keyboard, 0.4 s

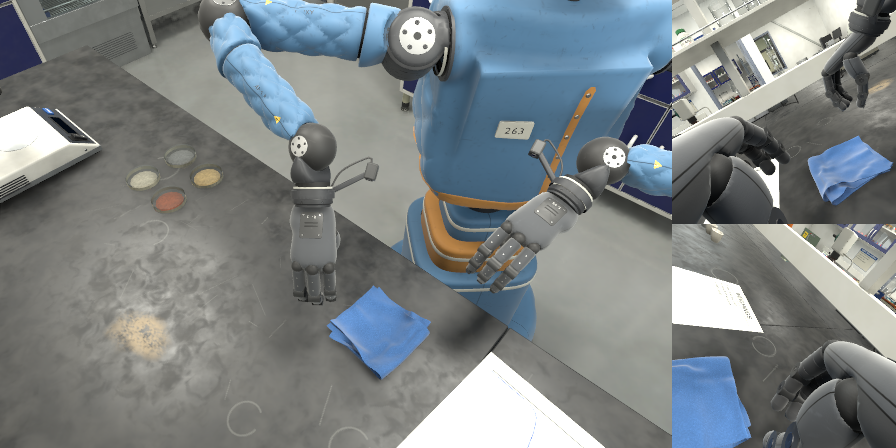R -20 638 429, 6 99 -11, -10 -10 -99, 19, tips 17 28 123, 25 64 124, 6 64 124, -14 64 121. L 241 608 454, -40 91 -14, 63 38 67, 75, tips 17 -1 124, 28 -92 125, 6 -92 124, -17 -92 121. Camera 738, -1 75 66, 100 1 0

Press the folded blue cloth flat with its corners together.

R> d8 f21 s9 i2 e16 j1 x3 thumb 0 4 0 index 0 -2 -1 middle 0 -2 -1 L> d17 r2 s1 i1 e2
